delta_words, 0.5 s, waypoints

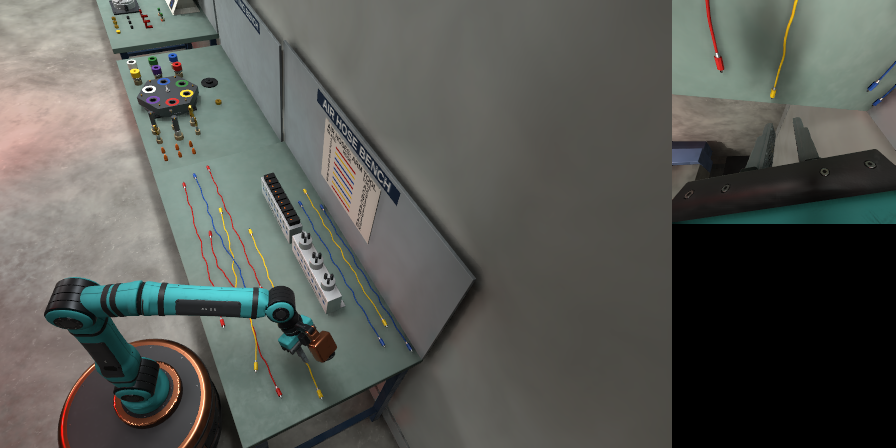R 24 1278 511, 40 86 -31, 61 0 79, 26. Base. Camera 1450, 7 77 63, 100 -9 0

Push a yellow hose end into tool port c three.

R right 45 down 112 near 62 tipnear 9 cw 27 tipright 7 B500500500
